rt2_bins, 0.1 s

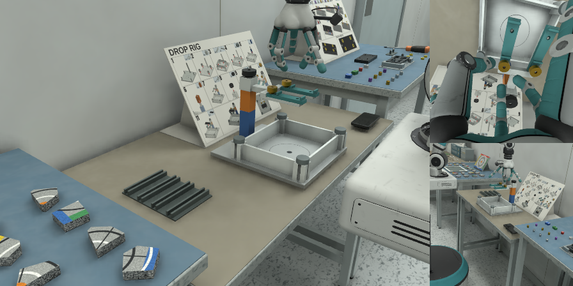R 481 -248 243, 1 0 -100, 70 72 1, 42, tips 0 -29 147, 111 -36 131, 17 24 147, -17 24 146, -113 -36 129. Base. Camera 36 642 471, 56 -71 -42, -79 -62 0

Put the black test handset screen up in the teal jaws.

0 128 128 128 128 128 128 187 128 128 128 128 128 128 128 128 128 128 128 128 128 128 128 128 128 128
